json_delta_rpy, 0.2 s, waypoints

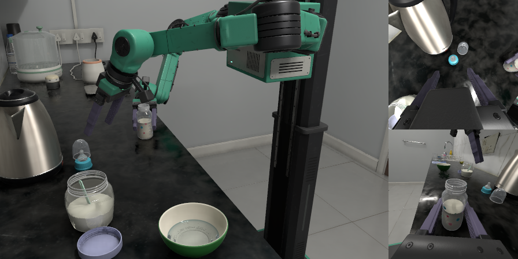R 436 -65 45, 25 94 -24, 96 -26 0, 47. L 586 99 133, 35 -35 -87, -71 -71 0, 70. Camera 656 912 441, -34 -86 -38, -93 37 0

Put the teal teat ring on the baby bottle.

{"right": {"position": {"x": 0.1, "y": 0.8, "z": 0.2}, "rotation": {"roll": -0.1, "pitch": -0.1, "yaw": -0.2}, "grip": 0.53}, "left": {"position": {"x": 9.3, "y": -9.7, "z": -22.6}, "rotation": {"roll": -0.5, "pitch": 0.2, "yaw": 0.4}, "grip": 0.84}}
